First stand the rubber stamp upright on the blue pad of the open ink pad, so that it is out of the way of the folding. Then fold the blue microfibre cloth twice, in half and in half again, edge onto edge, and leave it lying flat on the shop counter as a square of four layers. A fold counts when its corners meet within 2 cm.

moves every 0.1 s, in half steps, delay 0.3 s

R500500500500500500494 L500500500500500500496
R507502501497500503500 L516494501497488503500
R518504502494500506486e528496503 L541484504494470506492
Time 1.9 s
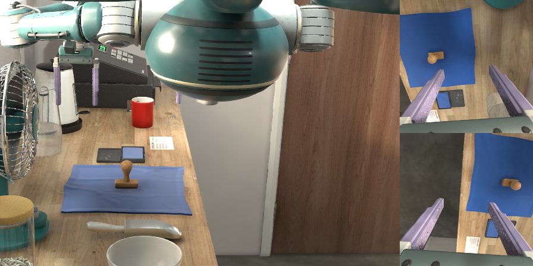C519 R503617657500600500400500490080e554567638 L427618642500600500400500490080e406562591

R530506502493500507500e542494503 L568468506490456504500
R534508503491500508487 L588454503484450499488e536494568
R535508504490500510500 L595446502480448497500e543472575
R535508504489500511493 L593448503477446500495e546460570
R534508503489500511500 L585458506483444508500e551450565
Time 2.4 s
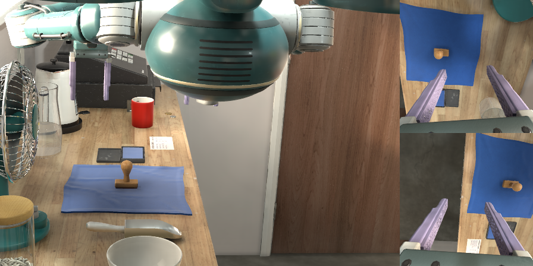C519 R507618657496600496401496490061e559566639 L437613643498600494406496467068e409562598

R533508502490500510494e523508497 L569476507491448520497e551448551
R530508502491500508500e530506493 L551496509501452530500e551450543
R527506502493500507500 L534512511510458535500e548458534
R524506502493500507500 L518526513514462540500e554476534
R520502500493500507500 L508532514520468543500
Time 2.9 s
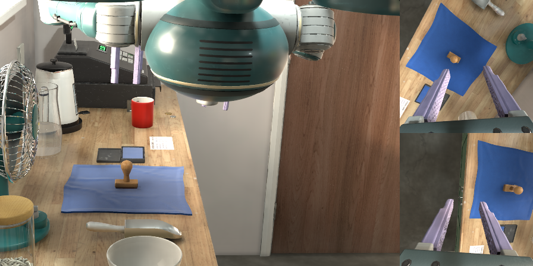C519 R516620658487598486402485491046e570569637 L459602644495598481432483428059e422552615

R518504502493502507500 L504536513524472544500
R517504500494500506497 L500540511527474544500
R518504502494500506500 L499540513528474543500e565510526
R517504500494500506497 L500540514531474543500e573508523
R520504500493500507500 L507536513534474540500e581510519
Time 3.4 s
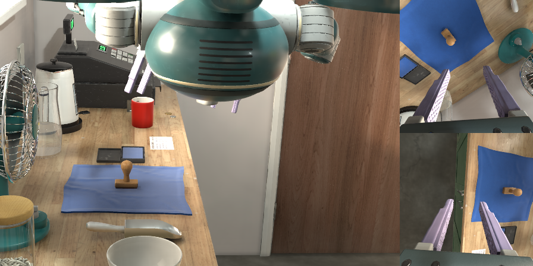C519 R522621659480596480403478493046e576570636 L463610648463592490466477409059e436547625

R521504502493500507500 L514530511534474537500e589512513
R517502500494500506500 L514518509525480526500
L507506504514490511500
L501500501504498501500
L500500500
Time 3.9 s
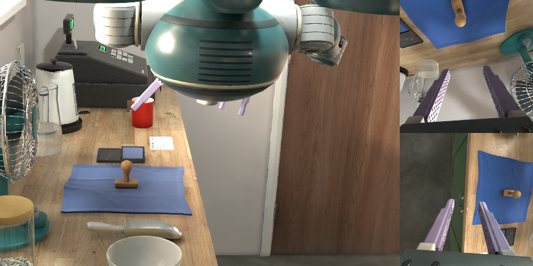C519 R527622659474593475404472494043e581571634 L464620651431573501496498400059e460551630

hold
R500504500 L500504500
R500516500e499514501 L500514500e500516500
R500530500e499530501 L500528500e500530500
R500542500e499542501 L500542500e500542500
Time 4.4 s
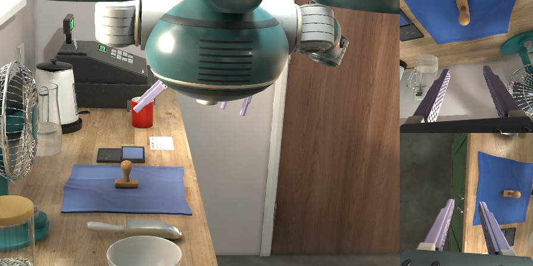C519 R527623659474593474404471494043e581571634 L464620651431572502497500400059e461551630

R500550500e499546499 L500550500e500548500
R500548500e499544499 L500550500e503546500
R500540500e499540501 L500542500e500540500
R500542503e499542501 L500542500e500542500
R500544500e500542500 L500544500e500544500
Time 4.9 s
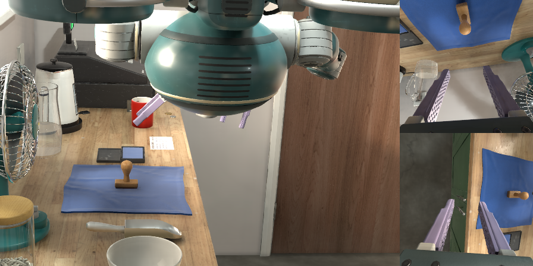C519 R527633659474593474404471494043e581580633 L464630651431572502497500400059e461560630

R500538500e500538500 L500538500e500538500
R500536500e500538500 L500536500e500536500
R500538500e500538500 L500536500e500538500
R500538500e500538500 L500536500e500538500
R500538500e500538500 L500538500e500538500
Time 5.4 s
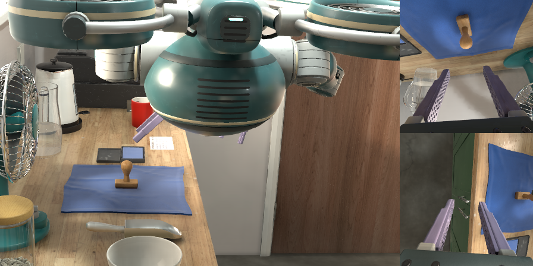C519 R527643659474593474404471494043e580590633 L464641651431572502497500400059e461571630

R500536500e499536501 L500538500e500536500
R500532500e500534503 L500534500e500534500
R500522500e500530503 L500522500e497528500
hold
hold
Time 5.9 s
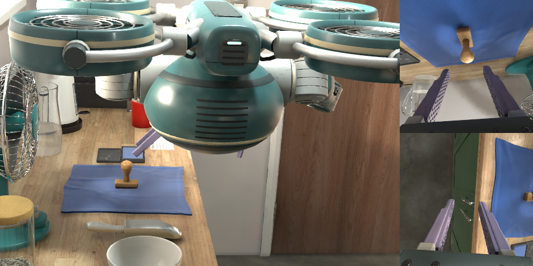C519 R527653659474593474404471494043e580600633 L464651651431572502497500400059e461580630

hold
hold
hold
L482522498
L465544498
L456552498
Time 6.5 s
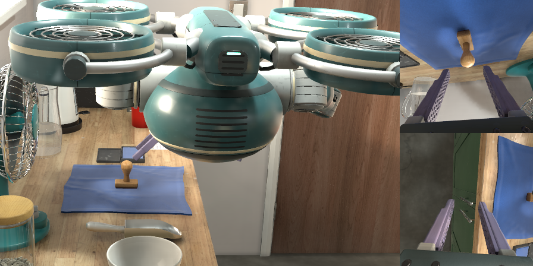C519 R527655659474593474404471494043e581604634 L464652651431572502497500400059e460584630

L459548498
L466538500
L475528500
L487516501
hold
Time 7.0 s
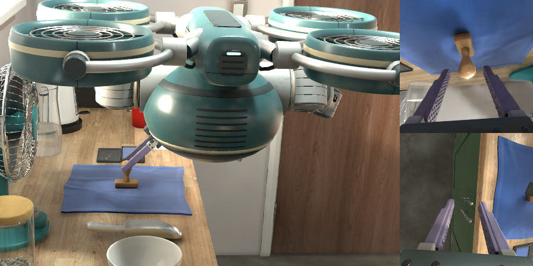C519 R527655659474593474404471494043e581604634 L455663651431572502497500400059e454590630

hold
L500500500500500500460
L500500500500500500460
L500500500500500500460
hold
L500500500500500500464
hold
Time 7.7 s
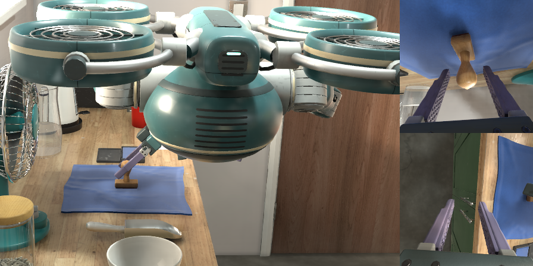C519 R527655659474593474404471494043e581604634 L453666651431572502497500400059e454591630

hold
hold
hold
hold
L500484511500518500500
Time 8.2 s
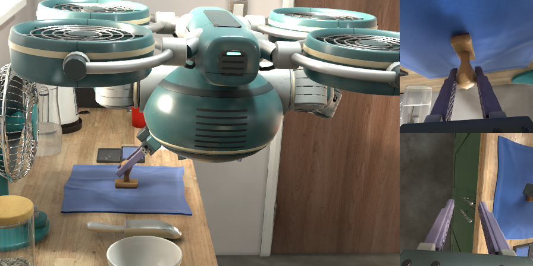C519 R527655659474593474404471494043e581604634 L453666651431572502497500400030e454591630

L500468528500536500500
L498462555500544500500
L501466581500546500500
L504474600500546500500
L507482606501544501500
L507488609501544501500
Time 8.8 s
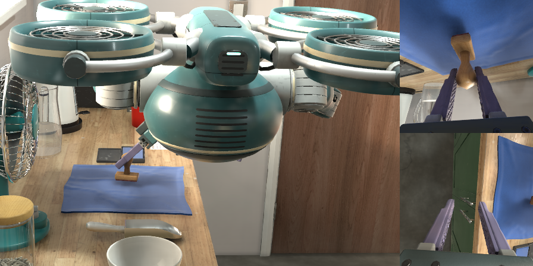C519 R527655659474593474404471494043e581604634 L453661657433572516477500403029e451585630

L507492612501546499500e490514499
L505496605501548499500
L505500596501548499500
L505502588503548500500
L505504582500550500500
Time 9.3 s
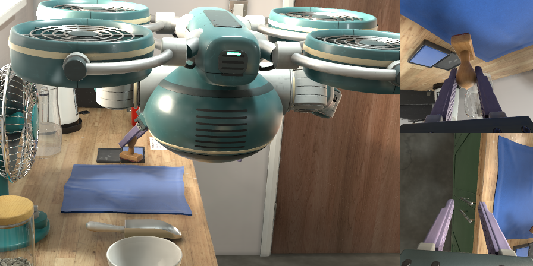C519 R527655659474593474404471494043e581604634 L454656685445572541440500420029e451584630

L505506571500550500500
L505510562501548499500e479528493
L504516550501548499500e480528494
L503518540501544499500e486524494
L503512523501528499500
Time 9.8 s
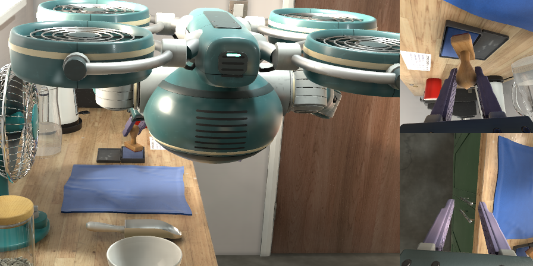C519 R527655659474593474404471494043e581604634 L455657707467572561412499453029e449587629

hold
hold
L500500500
hold
L501502501500502500500
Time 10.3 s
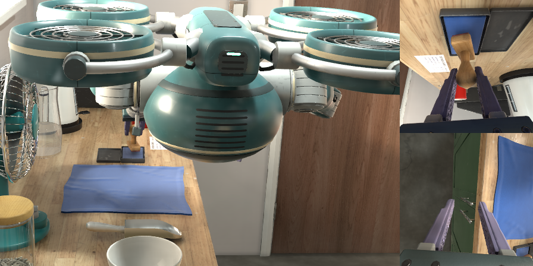C519 R527655659474593474404471494043e581604634 L456660715487572568402500481029e446592628

L501508504499514501500
L503516508499524501500
L500518508500524500500
L500516506501522499524
L500508503
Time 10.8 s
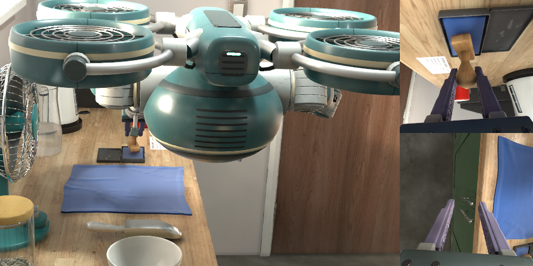C519 R527655659474593474404471494043e581604634 L456661716491572568401500487029e446593628

hold
hold
hold
hold
hold
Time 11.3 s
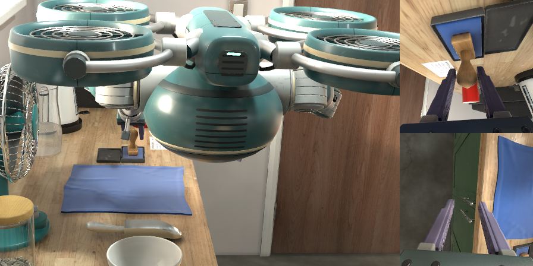C519 R527655659474593474404471494043e581604634 L457663717500572569400500500041e445596627

hold
R500496500 L500498500
R500486500e499486501 L500486500e500486500
R500470500e500470500 L499470501e500470500
R500458500e499458501 L499458501e497458500
R500452500e500456503 L500452500e494452500
